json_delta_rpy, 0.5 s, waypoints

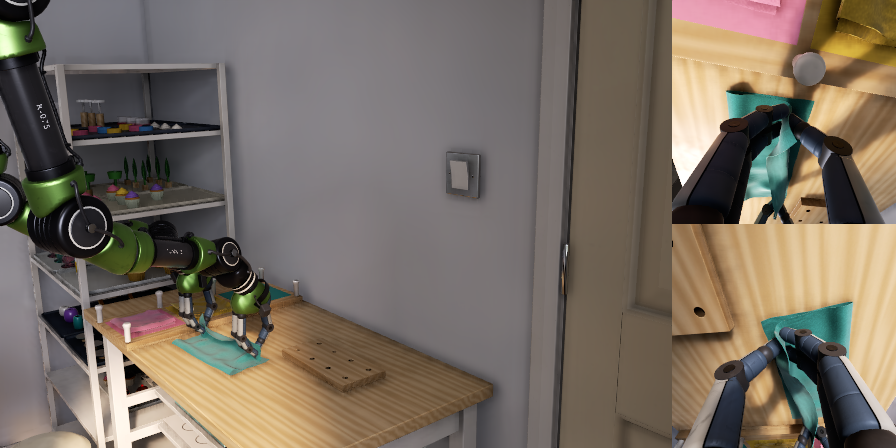R 537 -93 814, 3 6 -100, -100 2 -3, 0, tips 0 -8 146, 12 4 148, -12 4 148. L 508 108 813, 4 -5 -100, 99 13 3, 0, tips 0 7 146, 12 -3 147, -12 -4 148. Base. Camera -136 -1302 1383, 59 78 -21, 80 -61 -3

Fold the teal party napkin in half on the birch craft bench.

{"right": {"position": {"x": 8.9, "y": 2.3, "z": -8.3}, "rotation": {"roll": -0.2, "pitch": -0.4, "yaw": 0.0}, "thumb": {"thumb_x": 0.0, "thumb_y": 11.0, "thumb_z": -4.8}, "index": {"index_x": 0.0, "index_y": -9.8, "index_z": -4.6}, "middle": {"middle_x": 0.0, "middle_y": -8.5, "middle_z": -3.7}}, "left": {"position": {"x": 3.9, "y": 1.3, "z": -9.0}, "rotation": {"roll": 0.0, "pitch": 0.0, "yaw": 0.5}, "thumb": {"thumb_x": 0.0, "thumb_y": -11.5, "thumb_z": -5.3}, "index": {"index_x": 0.0, "index_y": 8.1, "index_z": -3.7}, "middle": {"middle_x": 0.0, "middle_y": 10.7, "middle_z": -4.6}}}
